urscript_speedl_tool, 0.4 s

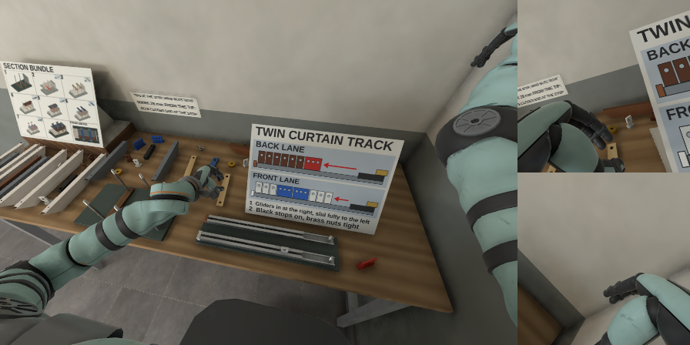R 477 182 439, 0 100 0, 20 0 98, 81, tips 13 -10 103, 18 89 104, 3 89 105. L -119 481 386, 45 85 28, 20 21 -96, 22, tips 13 -22 104, 17 -56 105, 3 -57 105. Base. Head 12 46. Camera 624, -1 75 66, 100 1 0

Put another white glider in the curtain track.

speedl(in_tool([0.000, -0.001, -0.001, 0.00, 0.00, 0.00]), a=5) # right
rq_move(0) # right
set_thumb([0.000, 0.000, 0.000]) # right
set_index([0.000, 0.000, 0.000]) # right
set_middle([0.000, 0.000, 0.000]) # right
speedl(in_tool([-0.047, -0.145, 0.020, -0.06, 0.45, -0.50]), a=5) # left
rq_move(186) # left
set_thumb([0.000, 0.000, 0.000]) # left
set_index([0.000, 0.000, 0.000]) # left
set_middle([0.000, 0.000, 0.000]) # left
set_base([0.000, 0.000, 0.000])
set_head([0.00, 0.00])
